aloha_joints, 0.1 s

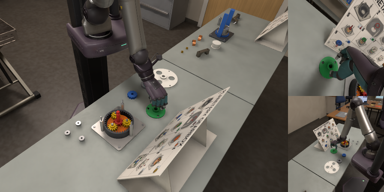R joints -1 40 7 127 0 -23 -7, 474 76 830, 0 0 -100, 98 20 0, 29, tips 15 17 124, 15 77 125, 6 43 74, -10 40 66, -21 39 59. Torso joints 691. Base. Camera 941 -363 1518, -56 43 -71, 56 83 7
[-0.009, 0.691, 0.124, 2.210, -0.001, -0.402, -0.126, 0.30, 0.015, 0.017, 0.124, 0.015, 0.077, 0.125, 0.006, 0.043, 0.074, -0.010, 0.040, 0.066, -0.021, 0.039, 0.059, 0.691, 0.000, 0.000, 0.000]

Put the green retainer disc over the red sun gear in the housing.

[-0.013, 0.761, 0.118, 2.192, -0.004, -0.455, -0.130, 0.31, 0.015, 0.016, 0.124, 0.015, 0.078, 0.125, 0.006, 0.044, 0.074, -0.010, 0.040, 0.066, -0.021, 0.039, 0.059, 0.691, 0.000, 0.000, 0.000]
